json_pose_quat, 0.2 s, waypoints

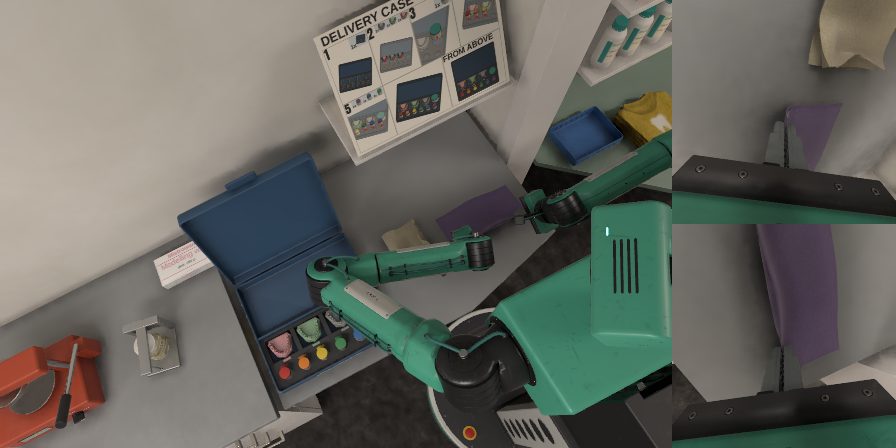R 394 -166 27, 42 14 -90, 91 0 42, 2. L 395 21 26, 42 -14 -90, 91 0 42, 2. Base. Camera 55 383 1365, 39 -5 -92, -43 -89 -14
{"right": {"position": [0.394, -0.166, 0.027], "rotation": [0.103, 0.680, 0.698, 0.200], "gripper": 0.002}, "left": {"position": [0.395, 0.021, 0.026], "rotation": [0.201, 0.699, 0.679, 0.103], "gripper": 0.002}, "base": [0.000, 0.000, 0.000]}

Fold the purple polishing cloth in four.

{"right": {"position": [0.381, -0.165, 0.039], "gripper": 0.024}, "left": {"position": [0.378, 0.021, 0.043], "gripper": 0.024}}
